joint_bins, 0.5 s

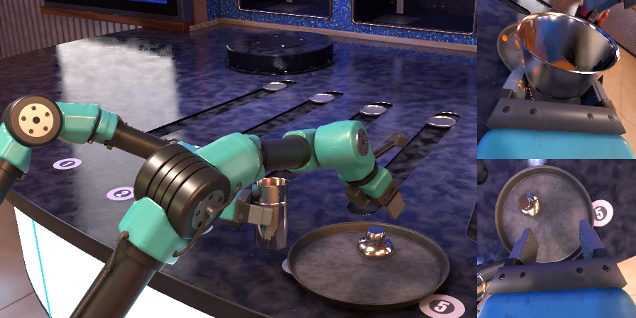R joints -7 34 76 -37 42 28, 801 -300 196, 57 -5 -82, -9 -100 0, 68. L joints -13 41 87 101 34 57, 721 -61 128, 58 -80 -17, -78 -60 20, 79. Camera -244 -1050 823, 62 69 -38, 73 -68 -5

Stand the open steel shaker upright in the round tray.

128 128 128 128 128 128 184 103 163 75 105 113 128 176
